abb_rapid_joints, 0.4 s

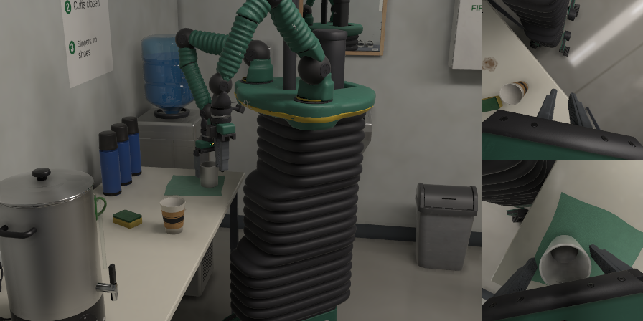R joints 53 75 8 132 16 -28 17, 215 -331 62, 0 0 -100, 99 14 0, 109. L joints 9 31 9 125 -11 25 8, 412 202 288, 0 0 -100, 0 100 0, 26. Torso joints 868. Base. Camera 1145 1734 875, -44 -84 -32, -88 47 -1
T_ROB_R: MoveAbsJ [52.7,75.2,8.1,132.1,16.5,-28.1,16.8], vmax, fine, tool0;
T_ROB_R: g_MoveTo 109.4;
T_ROB_L: MoveAbsJ [9.3,31.1,9.2,124.8,-10.7,24.8,8.4], vmax, fine, tool0;
T_ROB_L: g_MoveTo 25.5;
Set_torso [868.3];
Set_base [0.0,0.0,0.0];

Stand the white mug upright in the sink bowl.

T_ROB_R: MoveAbsJ [52.7,77.2,8.1,130.5,16.1,-28.7,16.9], vmax, fine, tool0;
